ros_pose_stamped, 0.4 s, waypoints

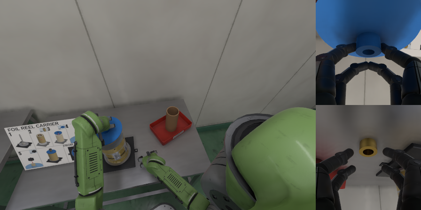R 429 -143 40, 52 -3 -85, 5 100 0, 51, tips 18 -34 146, 18 34 146, -18 34 146, -18 -34 146. L 576 15 342, 57 -11 -81, 19 98 0, 35, tips 19 25 146, 18 -26 146, -18 -5 140, -18 5 140. Base. Camera 102 -38 927, 58 -32 -75, -48 -88 0
right_pose: {position: {x: 0.4286, y: -0.1429, z: 0.0404}, orientation: {x: 0.025, y: 0.962, z: -0.006, w: 0.273}}
right_gripper: {position: 0.0515}
right_thumb: {thumb_x: 0.0183, thumb_y: -0.0336, thumb_z: 0.1465}
right_index: {index_x: 0.0184, index_y: 0.0338, index_z: 0.1465}
right_middle: {middle_x: -0.0184, middle_y: 0.0337, middle_z: 0.1462}
right_ring: {ring_x: -0.0184, ring_y: -0.0337, ring_z: 0.1465}
left_pose: {position: {x: 0.5762, y: 0.0149, z: 0.3416}, orientation: {x: 0.091, y: 0.948, z: -0.028, w: 0.304}}
left_gripper: {position: 0.0348}
left_thumb: {thumb_x: 0.0191, thumb_y: 0.0252, thumb_z: 0.1464}
left_index: {index_x: 0.0184, index_y: -0.0256, index_z: 0.1456}
left_middle: {middle_x: -0.0184, middle_y: -0.0047, middle_z: 0.1398}
left_ring: {ring_x: -0.0184, ring_y: 0.0055, ring_z: 0.1399}
base: {forward: 0.0000, left: 0.0000, turn_left: 0.000}

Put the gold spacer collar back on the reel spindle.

right_pose: {position: {x: 0.4362, y: -0.1434, z: 0.0267}, orientation: {x: 0.024, y: 0.962, z: -0.006, w: 0.273}}
right_gripper: {position: 0.0155}
right_thumb: {thumb_x: 0.0182, thumb_y: -0.0220, thumb_z: 0.1455}
right_index: {index_x: 0.0184, index_y: 0.0209, index_z: 0.1455}
right_middle: {middle_x: -0.0184, middle_y: 0.0218, middle_z: 0.1452}
right_ring: {ring_x: -0.0184, ring_y: -0.0208, ring_z: 0.1455}
left_pose: {position: {x: 0.5746, y: 0.0147, z: 0.3079}, orientation: {x: 0.091, y: 0.948, z: -0.028, w: 0.304}}
left_gripper: {position: 0.0208}
left_thumb: {thumb_x: 0.0188, thumb_y: -0.0068, thumb_z: 0.1324}
left_index: {index_x: 0.0174, index_y: 0.0174, index_z: 0.1231}
left_middle: {middle_x: -0.0184, middle_y: 0.0144, middle_z: 0.1288}
left_ring: {ring_x: -0.0184, ring_y: -0.0136, ring_z: 0.1288}
base: {forward: 0.0002, left: 0.0001, turn_left: 0.001}
